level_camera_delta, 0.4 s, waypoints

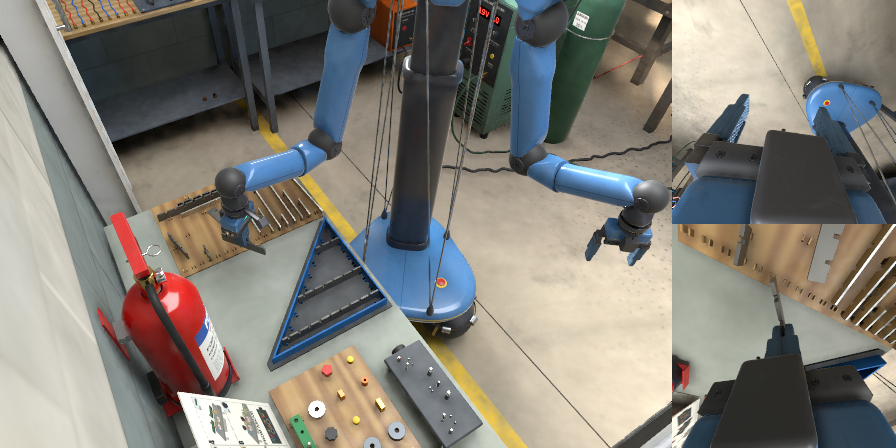R -274 1068 861, -2 100 1, 39 0 92, 5. L 694 1043 774, 0 100 0, -99 0 17, 94. Base. Camera 1154, -1 76 65, 100 2 0

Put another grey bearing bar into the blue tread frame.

R612500483501449501495 L500500500500500500500 B500500500
